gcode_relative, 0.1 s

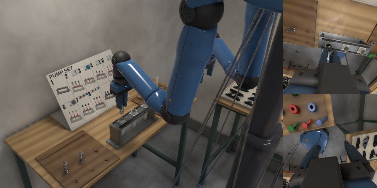R 300 -350 982, 0 0 -100, 0 -100 0, 94. L 434 160 997, 0 1 -100, 0 -100 -1, 19. Base. Camera -261 859 1710, 53 -64 -55, -76 -65 2

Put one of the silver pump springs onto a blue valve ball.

T2 G91 G1 X-0.5 Y-19.3 Z-0.6 A0.0 B0.0 C0.0 S14.7
